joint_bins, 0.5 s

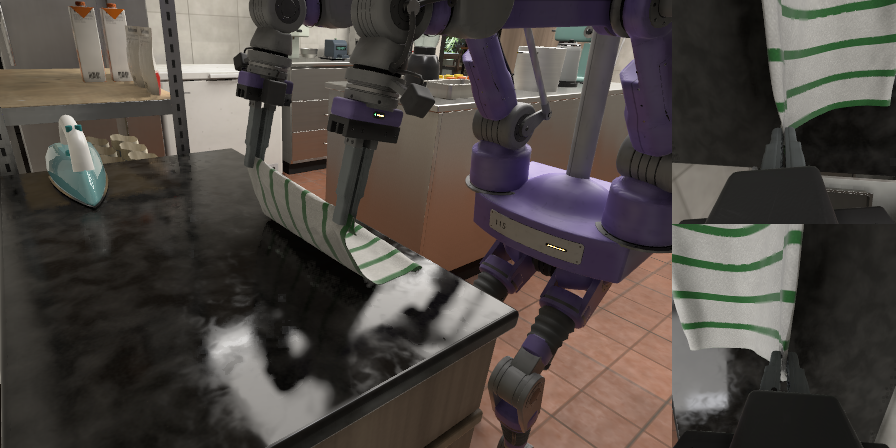R joints 2 30 84 1 68 -92, 614 -195 932, 20 0 -98, 98 0 20, 6. L joints -11 32 84 -5 69 -78, 614 63 928, 20 0 -98, -98 1 -20, 3. Torso joints 230. Camera 919 451 1140, -55 -73 -42, -81 58 4

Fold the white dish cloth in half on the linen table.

128 132 135 128 120 128 15 129 134 132 128 122 127 12 128
